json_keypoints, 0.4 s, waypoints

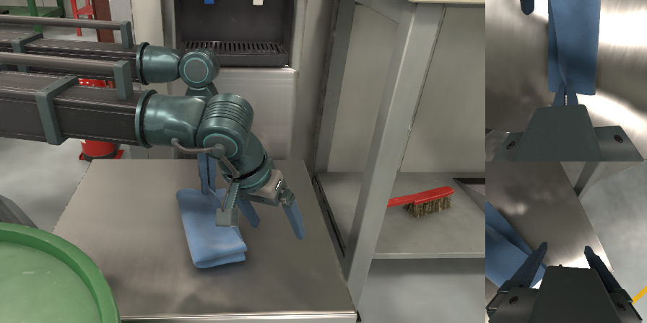R 468 -688 483, 43 -8 -90, 19 -97 18, 76. L 483 -503 463, -8 -16 -98, -89 45 1, 3. Camera 56 -971 909, 64 57 -52, 68 -74 3
{"right": {"points": [416.0, -677.8, 590.8, 459.2, -641.6, 474.4, 477.1, -734.3, 491.9]}, "left": {"points": [493.1, -484.7, 580.7, 472.8, -498.1, 462.6, 493.2, -508.5, 462.5]}}

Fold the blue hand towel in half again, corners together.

{"right": {"points": [431.2, -669.6, 594.4, 467.9, -620.7, 480.5, 505.6, -707.6, 495.8]}, "left": {"points": [503.0, -485.2, 581.5, 473.0, -499.1, 465.4, 495.4, -510.7, 463.7]}}
